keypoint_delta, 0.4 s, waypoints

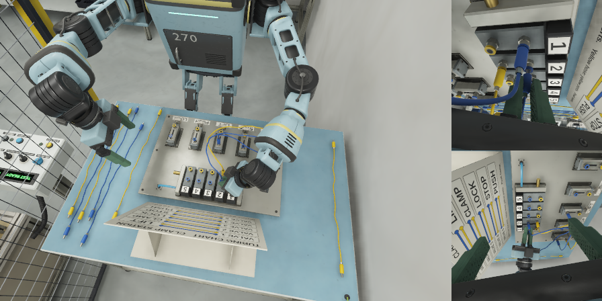R -258 573 365, 37 93 4, -9 -1 100, 110. L 2 816 362, -49 83 26, -49 -1 -87, 11. Base. Camera 911, 1 86 51, 100 -1 0

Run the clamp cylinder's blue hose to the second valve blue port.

R500500499 L499513500507502510496501490 B500500500
